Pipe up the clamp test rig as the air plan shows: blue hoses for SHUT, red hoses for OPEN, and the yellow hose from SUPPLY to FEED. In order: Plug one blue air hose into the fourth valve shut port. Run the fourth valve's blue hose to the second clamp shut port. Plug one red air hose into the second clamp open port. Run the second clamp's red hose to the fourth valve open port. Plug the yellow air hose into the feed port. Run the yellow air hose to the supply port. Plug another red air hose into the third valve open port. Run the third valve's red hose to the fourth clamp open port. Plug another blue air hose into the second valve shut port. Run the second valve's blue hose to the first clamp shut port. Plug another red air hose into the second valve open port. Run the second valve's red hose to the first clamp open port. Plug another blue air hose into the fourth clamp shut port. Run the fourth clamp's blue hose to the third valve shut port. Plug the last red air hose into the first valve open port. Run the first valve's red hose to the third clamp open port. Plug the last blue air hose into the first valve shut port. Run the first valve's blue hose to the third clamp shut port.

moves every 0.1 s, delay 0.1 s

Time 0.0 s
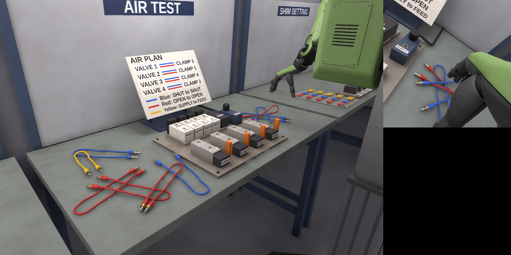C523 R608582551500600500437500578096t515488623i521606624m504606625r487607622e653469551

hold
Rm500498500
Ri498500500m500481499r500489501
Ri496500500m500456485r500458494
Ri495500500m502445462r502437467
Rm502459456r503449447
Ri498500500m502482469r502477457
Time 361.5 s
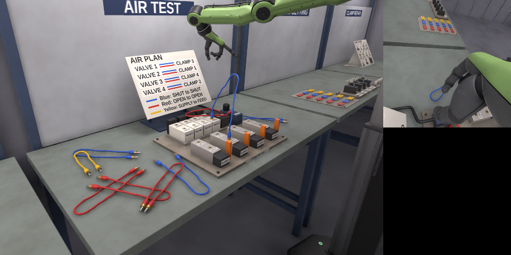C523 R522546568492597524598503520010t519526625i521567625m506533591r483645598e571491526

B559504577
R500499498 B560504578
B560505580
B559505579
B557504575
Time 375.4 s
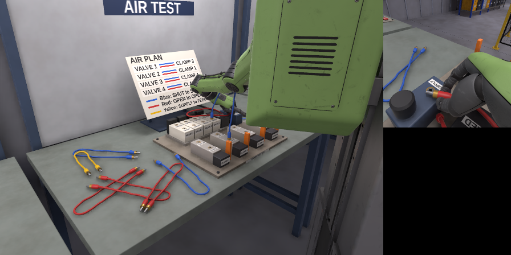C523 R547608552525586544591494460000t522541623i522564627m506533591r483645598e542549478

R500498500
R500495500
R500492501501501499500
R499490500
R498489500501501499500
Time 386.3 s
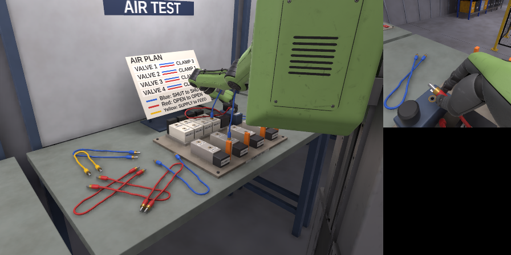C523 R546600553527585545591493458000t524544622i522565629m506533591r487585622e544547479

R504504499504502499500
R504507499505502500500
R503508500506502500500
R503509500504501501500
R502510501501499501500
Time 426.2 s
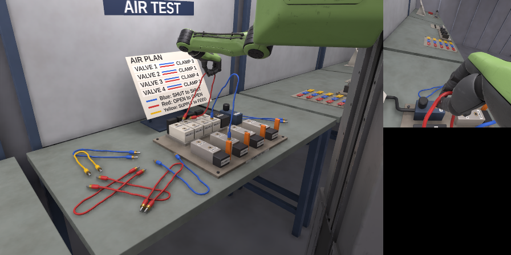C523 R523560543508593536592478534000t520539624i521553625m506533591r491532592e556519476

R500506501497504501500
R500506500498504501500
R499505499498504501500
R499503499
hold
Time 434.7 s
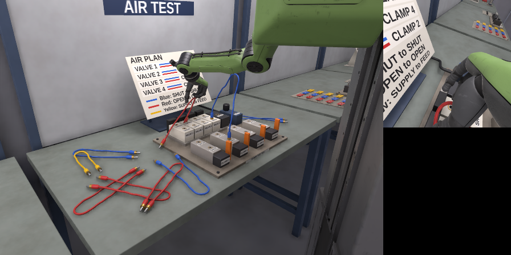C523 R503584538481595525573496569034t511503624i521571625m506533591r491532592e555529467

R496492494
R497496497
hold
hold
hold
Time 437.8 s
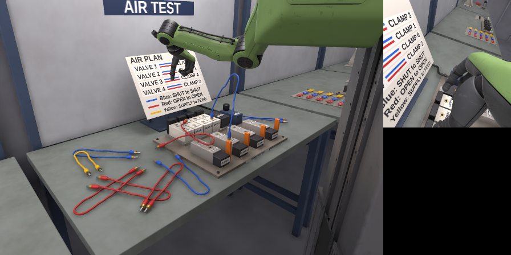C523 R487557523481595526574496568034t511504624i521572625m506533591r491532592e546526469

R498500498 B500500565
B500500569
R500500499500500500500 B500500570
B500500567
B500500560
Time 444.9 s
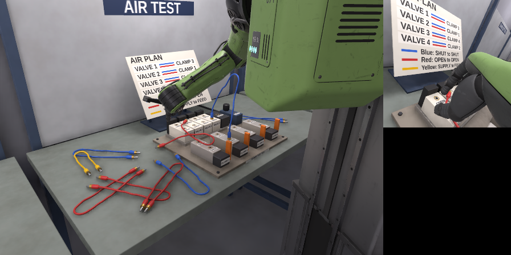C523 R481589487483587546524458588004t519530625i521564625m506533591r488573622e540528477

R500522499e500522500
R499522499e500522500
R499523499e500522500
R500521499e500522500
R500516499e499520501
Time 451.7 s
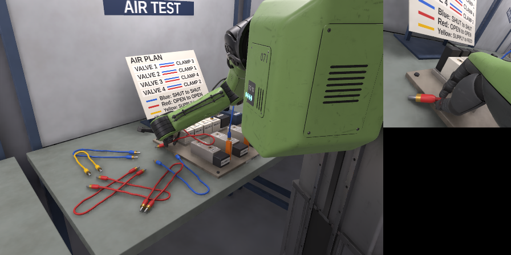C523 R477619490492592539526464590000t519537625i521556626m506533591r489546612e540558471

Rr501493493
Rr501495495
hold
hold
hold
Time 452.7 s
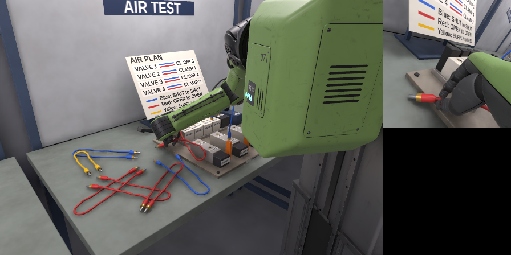C523 R477619491492592539526464590000t519537625i521556626m506532590r489541607e540558471

hold
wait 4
R500498500
R500492500e500492500
R500485500e500484500
R500478500e500479500
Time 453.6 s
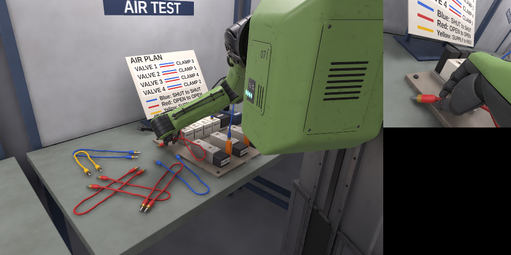C523 R477617491492592539526464590000t519537625i521556626m506532590r490540607e540557471

R501473499e499476501
R500473500e499476501
R500475500e500477501
R501477500e500478500
R501477500e500478500
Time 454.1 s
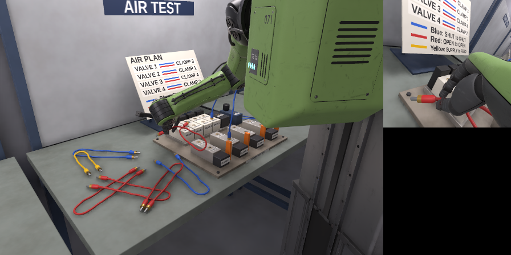C523 R477603490492591540526463590000t519537625i521556626m506532590r490540607e540544472

R501479501e500479500
R500484501e501481498
R500492500
hold
hold
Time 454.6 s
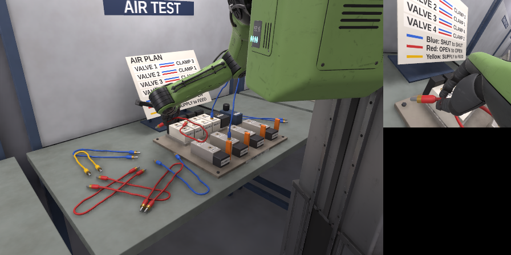C523 R477596491492592539526464590000t519537625i521556626m506532590r490540607e540534471

hold
hold
hold
R500498499
R500493500e500492500
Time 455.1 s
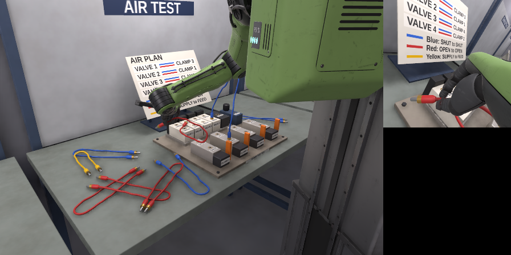C523 R477596491492592539526464590000t519537625i521556626m506532590r490540607e540535471

R500484500e500484500
R500478500e500478500
R500476499e500477500
R501478500e500478500
R500484500e501483500
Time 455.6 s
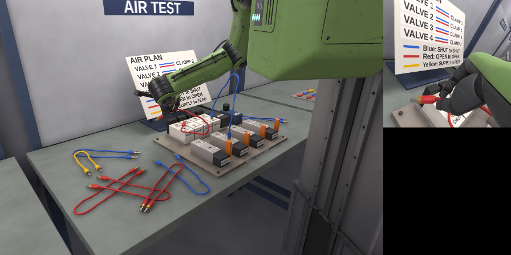C523 R477586490492592539526464590000t519537625i521556626m506532590r490540607e540526471

R500493500
hold
hold
hold
hold
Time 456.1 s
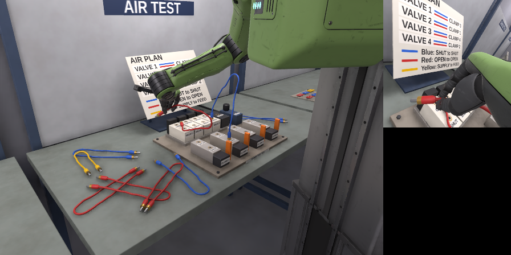C523 R477583491492592539526464590000t519537625i521556626m506532590r490540607e540522471

hold
hold
hold
R502499500500499498500
R505498500500498497500
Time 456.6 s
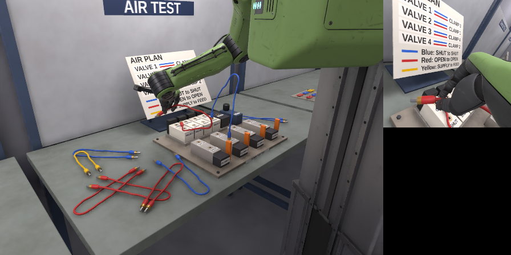C523 R477583491492592539525464590000t519537625i521556626m506532590r490540607e540522471

R507497500501497496500
R509497500501496494500
R511496499501495493500
R512496499501494492500
R513496500501494491500
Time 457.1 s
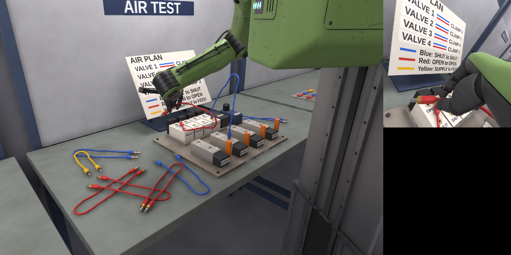C523 R482581491499591541514460590000t519537625i521556626m506532590r490540607e541518473

R514496500502494491500
R515496500502494490500
R515496499501494490500
R514497499501494490500
R514497500501494490500
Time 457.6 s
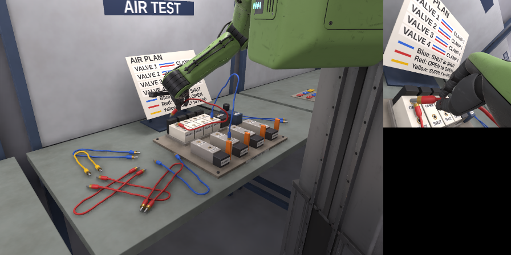C523 R491579491510589545496455589000t519537625i521556626m506532590r490540607e543512477

R514498500501494490500
R513498500500495490500
R513499500500495489500
R514499501501495489500
R515500501501495490500
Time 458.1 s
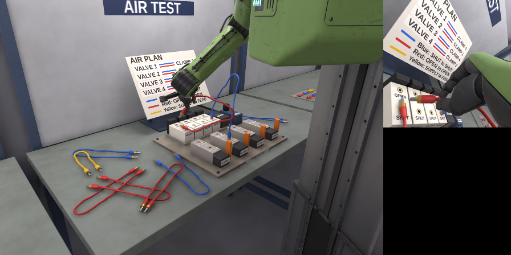C523 R499578491522585548478457587000t519537625i521556626m506532590r490540607e544506479

R515500501501495489500
R516501501501496489500
R517501502501497489500
R517502502501497489500
R518503503501498488500
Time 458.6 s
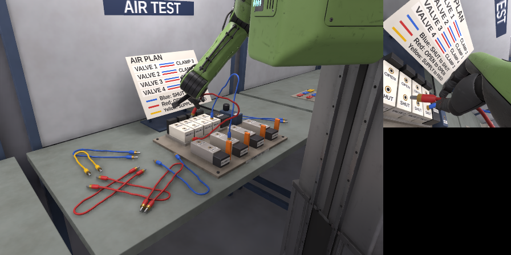C523 R508578493535579551463462584000t519537625i521556626m506532590r490540607e545501480

R520505504500499488500
R522507504500499488500
R522508504499500489500
R522509505499501490500
R519511504499502491500
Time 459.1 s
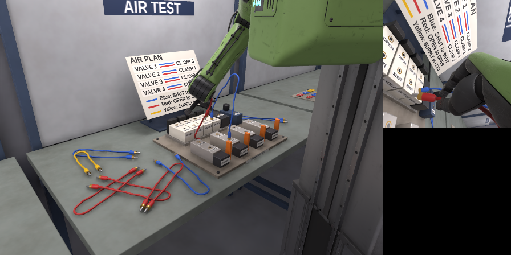C523 R520581495550570551454471584000t519537625i521556626m506532590r490540607e550501480

R517512502498503493500
R512513501498503495500
R509512501498503496500
R506511500498503498500
R504509499498502499500
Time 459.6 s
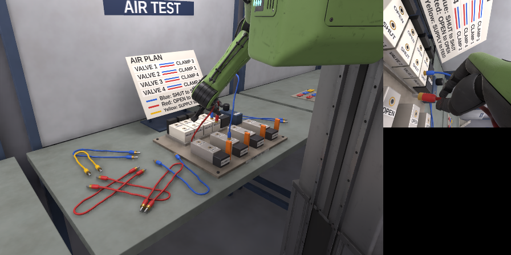C523 R528587497561565545456480588000t519537625i521556626m506532590r490539606e555506476

R502506499499501499500
hold
hold
hold
hold
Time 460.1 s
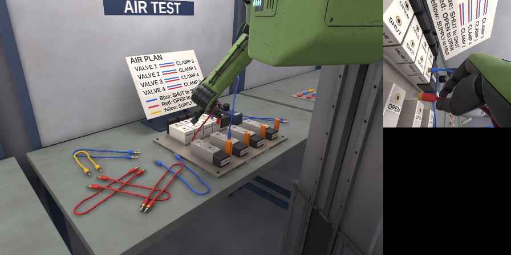C523 R528589496562565543457482589000t519537625i521556626m506532590r490539606e557509475

R501500500500499500500
R501500501500498499500
R500500501499497498500
R499501501498497498500
R499502500498496497500
R500502500497495497500
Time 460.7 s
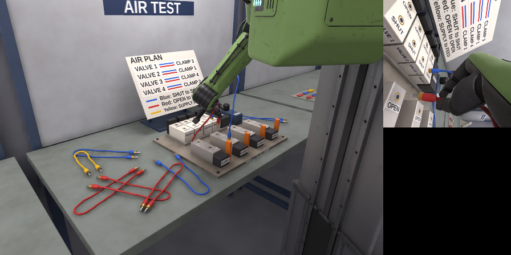C523 R528590497562565544454484587000t519537625i521556626m506532590r490539606e556508476

R500503500497495497500
R499503499497495497500
R498503499497495497500
R498503499497496497500
R499505499498499498500
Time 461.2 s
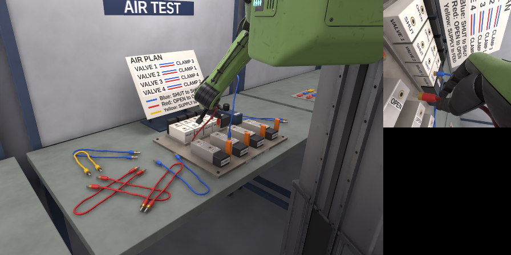C523 R528591497562564546445493583000t519537625i521556626m506532590r490539606e556506477

R500506499499501499500
R500506500500503500500
R499506500500503500500
R500505499500503500500
R500504500
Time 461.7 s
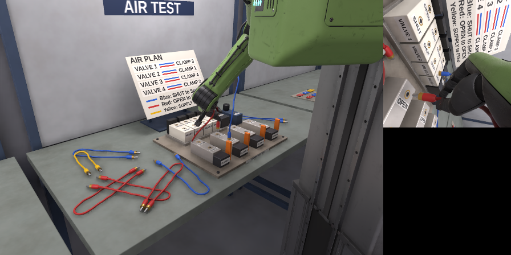C523 R528594497564563543447496585000t519537625i521556626m506532590r490539606e557509475

hold
hold
hold
R500500499500499500500
R500500499499497500500
R500501499498496501500
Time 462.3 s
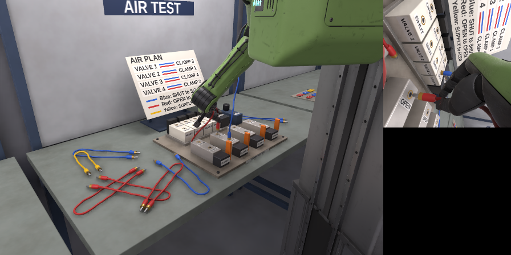C523 R528595497564564542448496585000t519537625i521556626m506532590r490539606e557511474

R500502499498497501500
R500503499
R500504499500501500500
R500503499
R500502499
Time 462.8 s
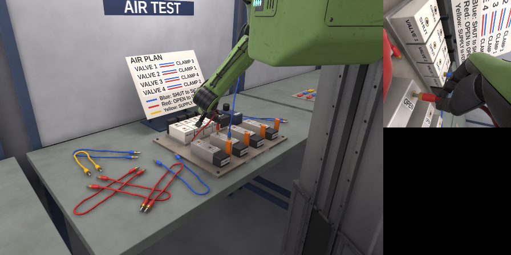C523 R528596497563565542446498584000t519537625i521556626m506532590r490539606e558510474

hold
R500501500
hold
R500500500500501500500
hold
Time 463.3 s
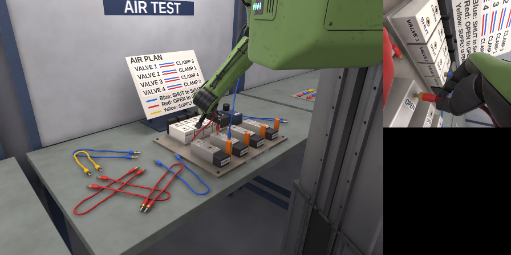C523 R528597497563565543446498584000t519537625i521556626m506532590r490539606e557511475

hold
R500501500
R500502500500502500500
R500504500500503500500
R501505501500504500500
R501505501500504500500
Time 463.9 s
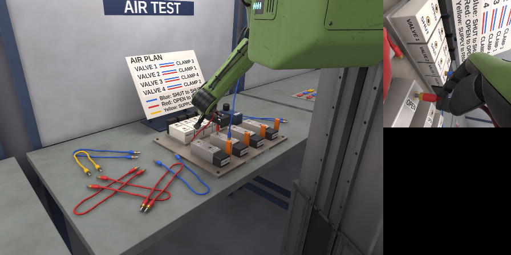C523 R527598497564565541448497585000t519537625i521556626m506532590r490539606e558513473

R501505502500503500500
R500504502500503500500
R500505501500503500500
R500505501499502500500
R501505501499502500500
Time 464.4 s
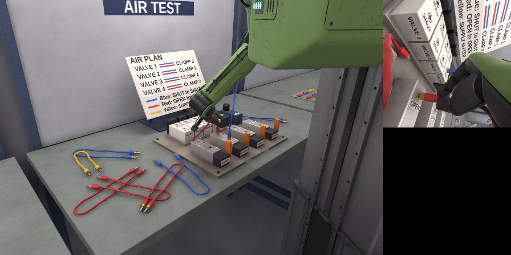C523 R528600497567564538453496588000t519538625i521556626m506532590r490539605e558517471

hold
R500503501i500497498
hold
hold
Ri500493497
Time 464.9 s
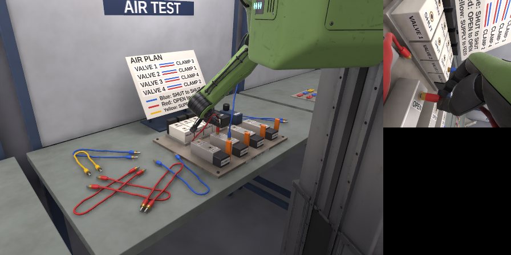C523 R528601497568564537455496589000t518538625i521557626m506532590r490538605e558518471

Ri500491497
R501503501i500489497
R501504502i499491498
R501506502499501501500i498491498
R502507501498502501500i498491497
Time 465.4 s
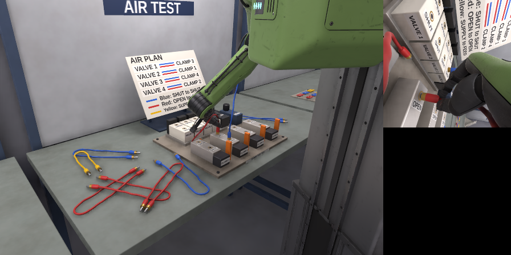C523 R528601497568564537455496589000t518537625i522555626m506532590r490538604e558518471

R502508502t503506498
R503507502t505510496i500493497
R503506501499502500500i500497498
R502507501t508514494i501499499
R502507502498501501500t509517493i501497498
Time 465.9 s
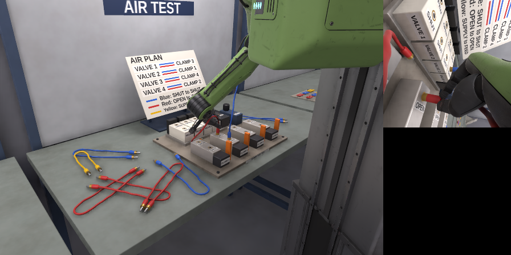C523 R528602497568564535457496590000t517537625i520555626m506532590r490538604e558520469

Rt510519492i501495498
Rt511519493i500492498
Rt512519493i500491498
hold
hold
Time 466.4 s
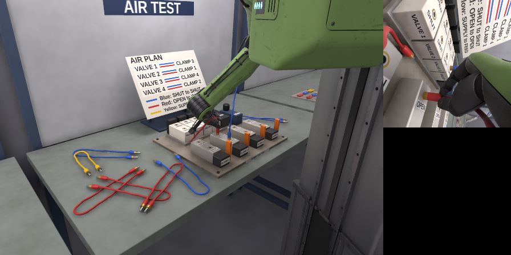C523 R528602497568564535458496591000t518541624i522559626m506533590r490538604e558520469

hold
R501505503
R501504503498499500500
R501503503498498500500
R501501502498498500500
R501500502498498500500t501499500
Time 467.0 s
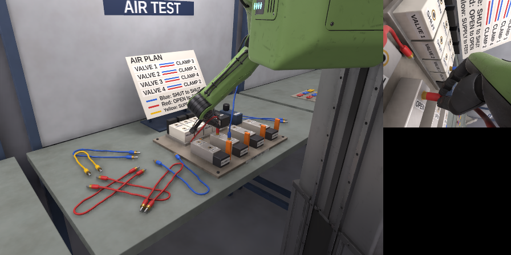C523 R528602497568564536456496590000t519541624i523559627m506533590r490538605e558519470

R500500502498497500500i498492498
R500499501t501498500i498493498
R501497501499498500500t501501499
R501497501
R501497500499499500500t501502500
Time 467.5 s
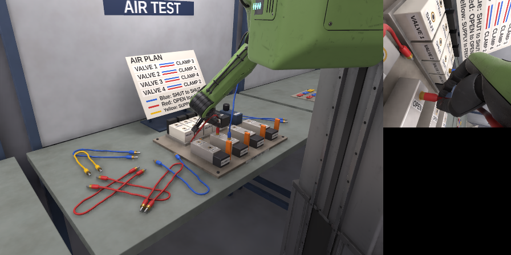C523 R528601498566565538452497588000t519538624i522556626m506532590r490538604e558516471

R501496500500499500500
R500496500500499500500
Rt500503499
hold
hold
Rt500487500i499508501r498512509
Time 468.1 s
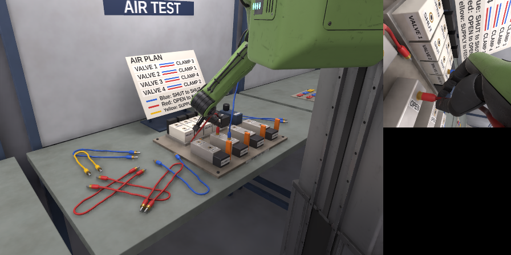C523 R528600498565565539451497587000t520538625i522556626m506533591r490538605e558515472

Rr499512509
Ri499508500r500513509
Ri500508500r500514507
Ri500507500r500515506
Ri500503499r499515505
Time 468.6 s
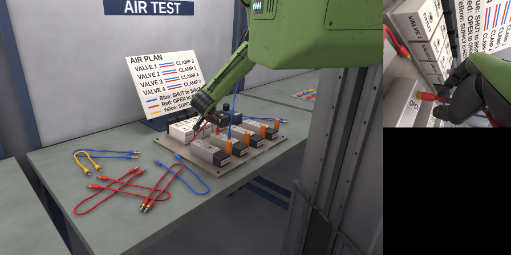C523 R528599498566564539451497587010t520525625i521567626m506533592r489556617e558515472

Rr499516504
R501499499r499515503
Rr499514501
Rr500512499
Rr500509499
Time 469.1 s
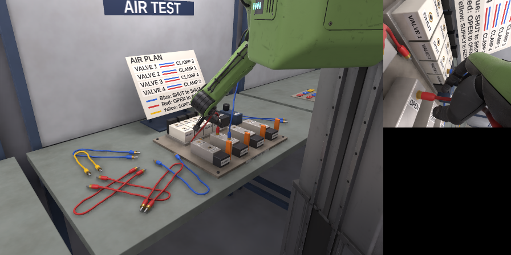C523 R528599498565564539451497587011t520525625i521568625m506533592r488580622e558514472

hold
R499499500
R497496499500499500500
R495493498501499500500
R493490498502499500500
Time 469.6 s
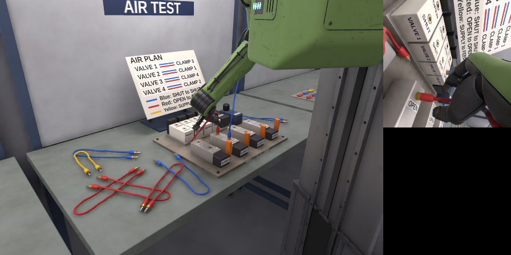C523 R527598497565564540450497586011t520524625i521568625m506533592r488587622e558514473

R490487498502499500500
R487485498503499500500
R485483498503499499500
R484481497504498499500
R484480498504498500500
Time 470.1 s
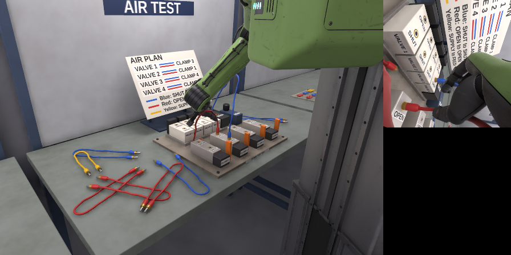C523 R521591497564561546447492585011t520525625i521568625m506533592r488587622e554512475

R485480499504498500500
R487482499503497500500
R489483500503497500500
R491485500503497500500
R492488500502497500500
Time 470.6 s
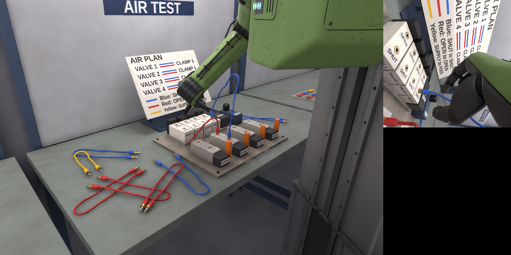C523 R513581496562558554443486581011t520525625i521568625m506533592r488587622e548509477

R493490499501497500500
R495491500501498500500
R496492500501498501500
R497495500
hold
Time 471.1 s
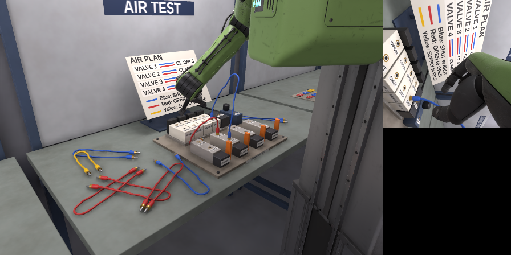C523 R510576496558557558439483578011t520525625i521568625m506533592r488587622e545504479

hold
Rr500487500
Rr497490502
Rr498484498
Rr499484496
Rr501484496
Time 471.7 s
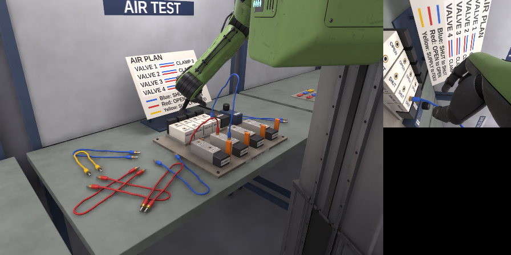C523 R510576496558557558439483578011t520525625i521568625m506533592r486575622e545504479

Rr502485495
Rr502486493
Rr502486493
Rr502487492
Rr502488491
